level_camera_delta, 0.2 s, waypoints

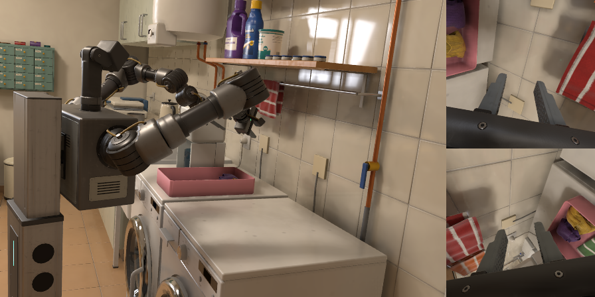R 145 228 1702, 45 50 74, -26 87 -43, 40. L 30 229 1856, 80 50 32, 47 -87 18, 41. Base. Camera 1375, 2 18 98, 100 -8 0

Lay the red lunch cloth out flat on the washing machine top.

R507498509512498493500 L508497508505498487500 B500500500
